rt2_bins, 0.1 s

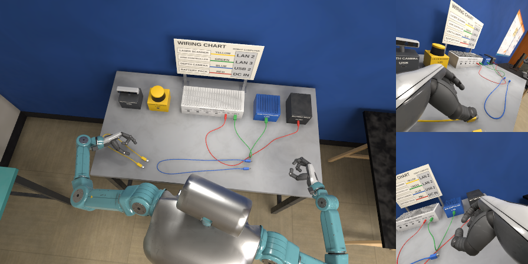R 449 -276 181, 15 85 -50, 99 -15 4, 8, tips 18 30 106, 18 64 108, 7 43 74. L 295 476 107, -9 -86 -50, -99 12 -4, 33, tips 15 -12 125, 15 -75 126, 6 -44 75. Base. Camera -54 -2 1434, 38 13 -92, 35 -94 1

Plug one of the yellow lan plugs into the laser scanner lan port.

0 128 128 128 128 128 128 232 128 128 128 128 128 128 128 128 128 128 128 121 128 128 128 197 128 126 128 128 128 128 128 128 128 128 128 128
